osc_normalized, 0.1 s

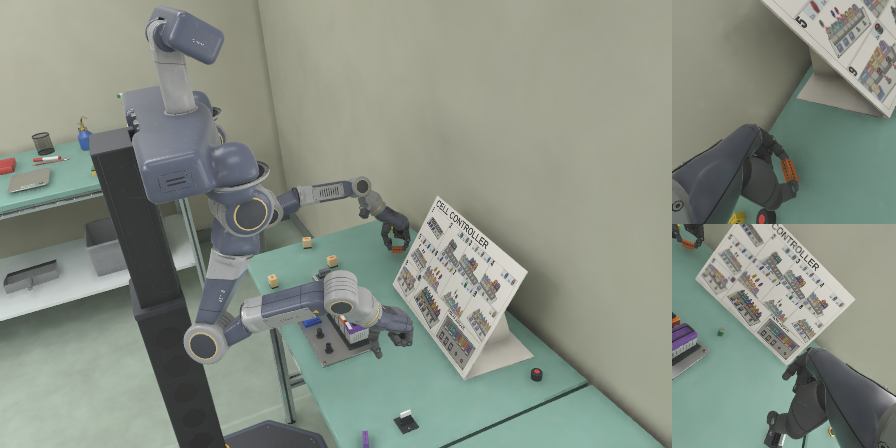R 330 -318 142, 0 0 -100, 100 9 0, 32, tips 15 14 124, 15 79 125, 6 44 74, -10 40 66, -21 39 59. L 612 198 36, 0 0 -100, -86 51 0, 16, tips 15 -24 124, 16 -67 125, 6 -44 65, -10 -41 58, -21 -40 53. Base. Camera -68 -1171 986, 29 82 -49, 92 -38 -9

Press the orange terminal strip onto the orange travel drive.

[0.000, 0.000, 0.000, 0.000, 0.000, 0.000, 0.34, 0.000, 0.000, 0.000, 0.000, 0.000, 0.000, 0.000, 0.000, 0.000, 0.000, 0.000, 0.000, 0.000, 0.000, 0.000, -0.085, -0.086, 0.074, -0.002, 0.000, 0.029, 0.97, 0.000, 0.000, 0.000, 0.000, 0.000, 0.000, 0.000, -0.006, -0.009, 0.000, 0.000, 0.000, 0.000, 0.000, 0.000, 0.000, 0.000, 0.000]
